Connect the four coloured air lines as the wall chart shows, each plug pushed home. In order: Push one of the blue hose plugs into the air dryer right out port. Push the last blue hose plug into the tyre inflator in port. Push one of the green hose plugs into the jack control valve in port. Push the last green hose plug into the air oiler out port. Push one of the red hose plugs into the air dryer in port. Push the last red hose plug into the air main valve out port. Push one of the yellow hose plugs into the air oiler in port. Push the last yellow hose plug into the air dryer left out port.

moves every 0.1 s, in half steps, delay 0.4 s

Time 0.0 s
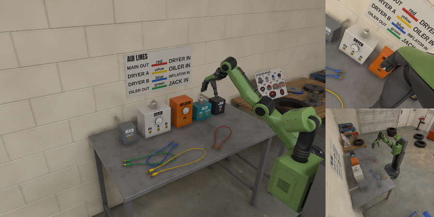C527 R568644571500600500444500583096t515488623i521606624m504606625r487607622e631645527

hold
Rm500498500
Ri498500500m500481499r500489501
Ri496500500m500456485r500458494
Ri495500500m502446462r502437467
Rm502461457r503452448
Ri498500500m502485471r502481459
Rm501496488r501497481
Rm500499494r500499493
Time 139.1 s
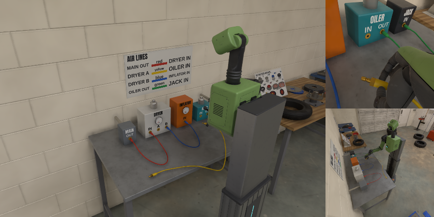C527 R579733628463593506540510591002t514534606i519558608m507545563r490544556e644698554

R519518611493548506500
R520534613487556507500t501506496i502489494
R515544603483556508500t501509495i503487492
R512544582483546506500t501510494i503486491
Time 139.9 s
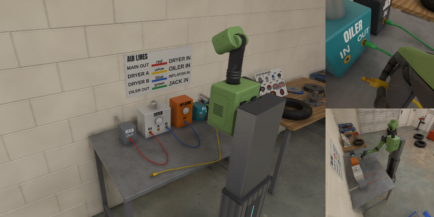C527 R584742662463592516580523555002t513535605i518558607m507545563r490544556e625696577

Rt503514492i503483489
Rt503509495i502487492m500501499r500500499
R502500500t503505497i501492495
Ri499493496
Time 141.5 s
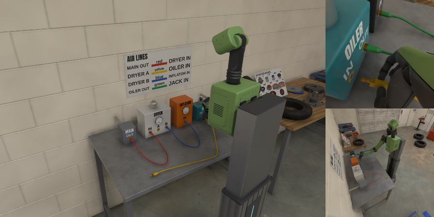C527 R582745670460590519586530541002t514534606i521558607m507546562r490544555e615692585

R493498514
R494498508
Rt502507496i500490495m500499501r500500501
Rt502509494i500488493
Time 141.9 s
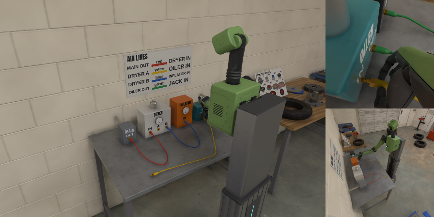C527 R579745674459590517586531541002t514534606i521558607m507546562r490544555e611690588

Rt503511493i501486492
R497498505t504514492i503483490
R492498508500500502500t504516491i504481488
R487496516
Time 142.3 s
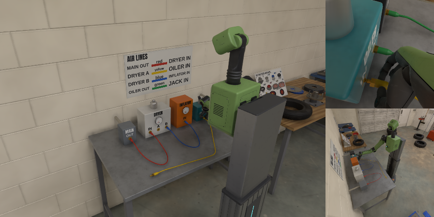C527 R579745674459590517586531541002t513535605i518558607m507545563r490544556e611689589

R484496518i504482488
R482496519499498502500
R479494524
R478494528501498504500
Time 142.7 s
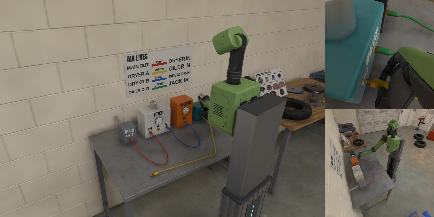C527 R578745676458589517586532540001t513535605i519557607m507545563r490544556e609689590

R482496525t509515491i504483489
R488498517
R494498510502498500500
R499498502
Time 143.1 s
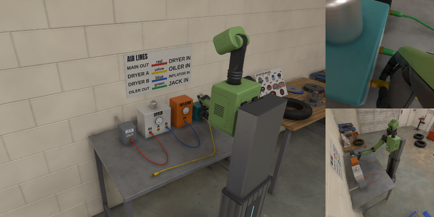C527 R577745678457589516585534540000t510536604i519558607m507545563r490544556e606686592

R500498498
R501498496501498498500
hold
hold
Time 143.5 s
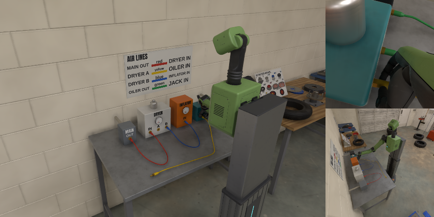C527 R577745677457589517585533540001t513536604i519558607m507545563r490544556e607687592

R500500500t505512493i503486492m500501499
Rt504508496i502489495r500500499
Rt503505498i501493497
Rt501502499i501497499m500499500r499500500
Rt500500499i500500499m500499501r500500501
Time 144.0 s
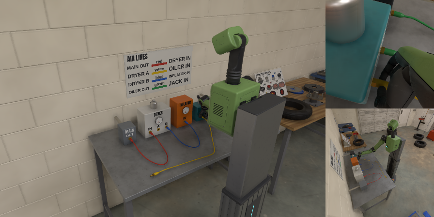C527 R577745677458589517585532541002t514535605i518558607m507546562r490544556e608688591

Rt500498500i500501499
Rt500497499i499502499
Rt500496499i499503499
R498500499t502494501i499506500m500499505r500498504
Rt503495501m500498507r500497506
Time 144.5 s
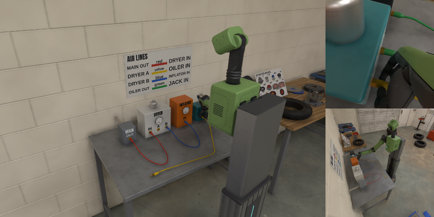C527 R577745677458589517585532541004t513533606i518560608m507545563r490544556e608688591

R498500499500500500500t503498501m500499507r500497507
Rm500500506r500499505
R500498500r500500504
R507488496
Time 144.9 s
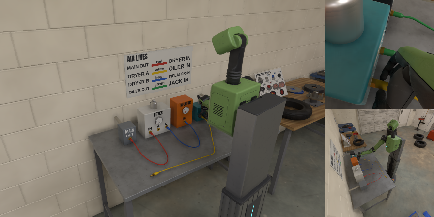C527 R577745677458589517585532541013t516526606i517566607m507543569r490541561e608688591

R513478493501500498500m499501503
R512468483507494496500m500500501
R505462472514482497500
R490456453522466497500
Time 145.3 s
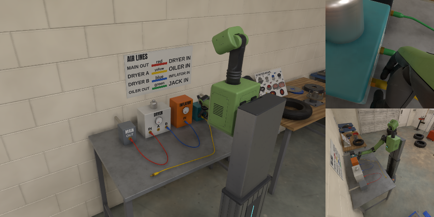C527 R578744677458589517585532541013t517527606i517566607m507543573r490540566e609688591

R471452435526450498500
R456456412528438497500
R445464396528434497500
R437474388525436500500
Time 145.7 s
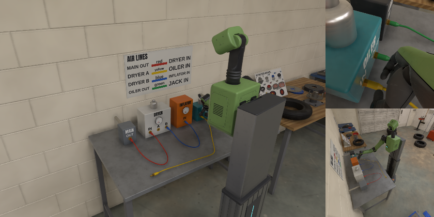C527 R578736671459589521580525555013t517527606i517566607m507543574r490540566e618693584

R433486389521440501500
R435500395515450501500
R441512403509460502500
R454518423505472503500
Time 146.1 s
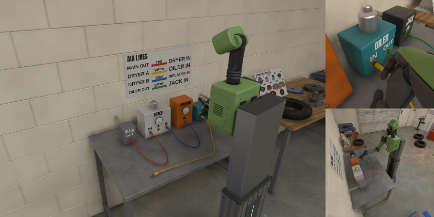C527 R568728650452586518548509587013t517527606i517566607m507543574r490540566e631699567

R468518444501482504500
R482512469
hold
R496502499500498500500
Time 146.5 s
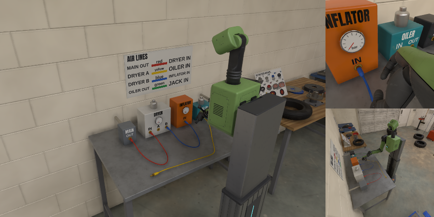C527 R556729629447584509518501598013t517527606i517566607m507543574r490540566e631703551

hold
hold
hold
B499500505
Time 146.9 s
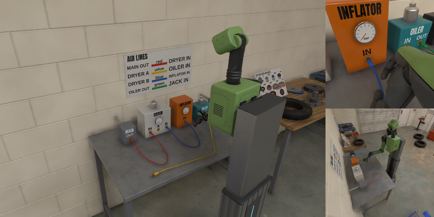C527 R555730627446584507516502599013t517527606i517566607m507543574r490540566e629704547

B497500515
B494500527
R500498498 B491500537
B489500546
